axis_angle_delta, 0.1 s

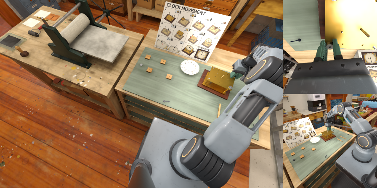R 624 -169 100, 0 0 -100, -11 99 0, 19. Base. Camera -3 190 729, 40 17 -90, 39 -92 0

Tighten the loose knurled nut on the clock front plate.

position: -0.2 0.1 -0.1; rotation: 0.00 0.00 -1.00 29.5; gripper: 0.0
base: 0.0 0.0 0.0
